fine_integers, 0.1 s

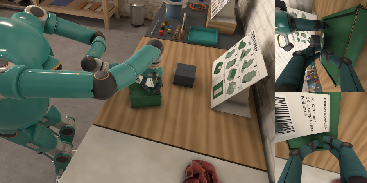R 600 -86 91, 0 0 -100, 100 -1 0, 10, tips 0 -14 146, 12 12 146, -12 13 146. L 528 -21 125, 91 -1 -41, -41 1 -91, 0, tips 0 8 143, 12 -5 145, -12 -5 145. Base. Camera 423 -755 742, 12 71 -70, 99 -15 1
59981,-8647,9119,22314,22102,12,954,0,-1412,14557,1152,1240,14626,-1151,1263,14630,52848,-2070,12510,-15082,15290,-9823,0,0,786,14295,1151,-500,14483,-1151,-507,14463,0,0,0

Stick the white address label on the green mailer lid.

59945,-8645,8836,22330,22118,-42,1051,0,-1399,14557,1152,1385,14668,-1151,1415,14693,53069,-2088,13260,-14742,14910,-10178,0,0,-69,13896,1151,230,14169,-1151,289,14155,10,-1,1
